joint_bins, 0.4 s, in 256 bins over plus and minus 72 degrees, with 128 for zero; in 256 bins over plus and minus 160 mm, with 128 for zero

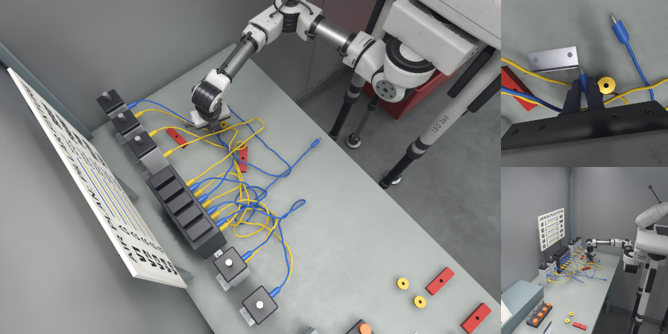R joints 84 93 -92 101 84 -94 124, 651 -329 902, -6 -19 -98, -95 30 0, 14. Torso joints 635. Base. Camera 885 192 1846, -23 -32 -92, -76 64 -3

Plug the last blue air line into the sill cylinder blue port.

128 130 130 128 130 126 128 0 128 128 128 128
